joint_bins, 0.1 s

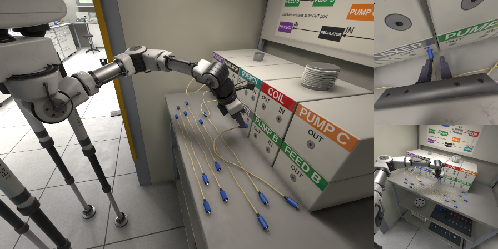R joints -69 101 90 96 -75 -71 -57, 840 242 85, 47 24 -85, 44 -90 -1, 20. Torso joints 624. Base. Camera 787 -355 454, -22 80 -56, 97 26 0

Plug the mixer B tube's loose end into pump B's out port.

133 130 128 132 129 133 137 45 127 128 128 128
